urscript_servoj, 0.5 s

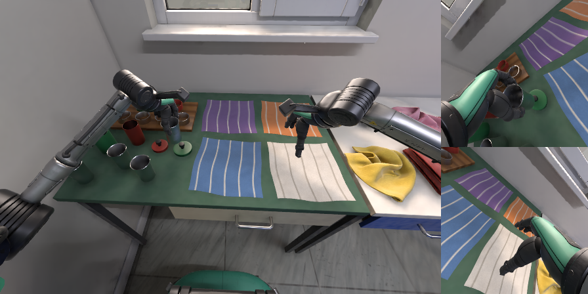R joints 57 60 -54 123 -136 79 -125, 495 -199 943, 0 0 -100, 100 0 0, 96, tips 15 -12 123, 21 106 124, 4 106 125, -13 107 122, -28 104 102. L joints 44 36 -33 104 31 -84 35, 568 190 918, -1 0 -100, -100 1 1, 50, tips 16 -13 124, 24 -77 125, 7 -79 125, -10 -42 56, -22 -41 51. Torso joints 259. Base. Camera 130 3 1309, 66 3 -75, 4 -100 0
servoj([0.9877, 1.0502, -0.9340, 2.1401, -2.3669, 1.3734, -2.1815]) # right
rq_move(0) # right
set_thumb([0.015, -0.012, 0.123]) # right
set_index([0.021, 0.106, 0.124]) # right
set_middle([0.004, 0.106, 0.125]) # right
set_ring([-0.013, 0.107, 0.122]) # right
set_little([-0.028, 0.104, 0.102]) # right
servoj([0.7689, 0.6350, -0.5828, 1.8151, 0.5449, -1.4634, 0.6062]) # left
rq_move(122) # left
set_thumb([0.016, -0.013, 0.124]) # left
set_index([0.024, -0.077, 0.125]) # left
set_middle([0.007, -0.079, 0.125]) # left
set_ring([-0.010, -0.042, 0.056]) # left
set_little([-0.022, -0.041, 0.051]) # left
set_torso([0.259])
set_base([0.000, 0.000, 0.0000])

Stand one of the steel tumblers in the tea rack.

servoj([0.9871, 1.0514, -0.9334, 2.1402, -2.3657, 1.3721, -2.1817]) # right
servoj([1.0458, 0.4114, -0.6310, 1.2273, 0.5308, -1.2733, 0.3935]) # left
rq_move(161) # left
set_thumb([0.016, -0.028, 0.122]) # left
set_index([0.023, -0.070, 0.124]) # left
set_middle([0.006, -0.070, 0.123]) # left
set_little([-0.021, -0.041, 0.051]) # left
set_base([0.000, 0.000, -0.0007])
